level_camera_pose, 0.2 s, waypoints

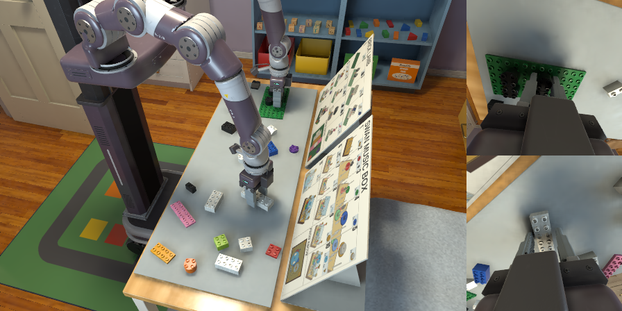R 18 840 680, 0 100 0, -62 0 -78, 45. L 117 838 1133, -1 100 0, -24 0 -97, 30. Base. Camera 873, -4 70 71, 100 6 0
R504710420500600500438500422045 L529709533499600500476500403030 B500500500

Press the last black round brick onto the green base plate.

L529710533499600500476500403001
